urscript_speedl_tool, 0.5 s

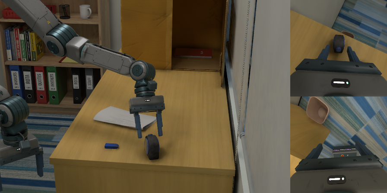R -353 681 1066, 0 100 0, -79 0 -61, 110. L 15 653 1294, 12 84 -52, -98 0 -22, 58. Camera 720, 0 37 93, 100 0 0

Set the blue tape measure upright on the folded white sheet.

speedl(in_tool([0.000, 0.000, 0.000, 0.00, 0.00, 0.00]), a=5) # right
rq_move(0) # right
speedl(in_tool([0.000, -0.002, 0.049, 0.00, 0.00, 0.00]), a=5) # left
rq_move(121) # left
